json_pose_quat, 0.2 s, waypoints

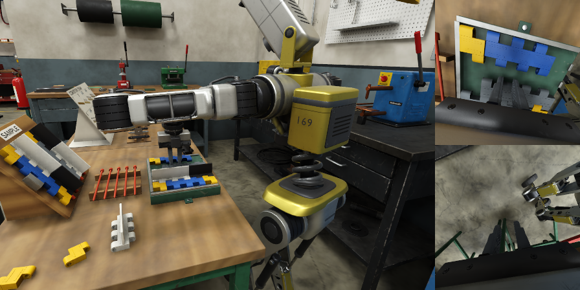R 291 -215 153, 0 0 -100, -91 41 0, 28. L 318 272 46, 0 -1 -100, -35 -94 1, 19. Base. Camera -410 651 412, 74 -58 -34, -61 -79 2
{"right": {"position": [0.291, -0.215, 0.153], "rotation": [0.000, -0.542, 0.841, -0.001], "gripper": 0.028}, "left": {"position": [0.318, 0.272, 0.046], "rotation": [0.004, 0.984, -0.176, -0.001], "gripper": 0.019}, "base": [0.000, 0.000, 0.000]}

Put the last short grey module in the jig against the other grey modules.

{"left": {"gripper": 0.034}}
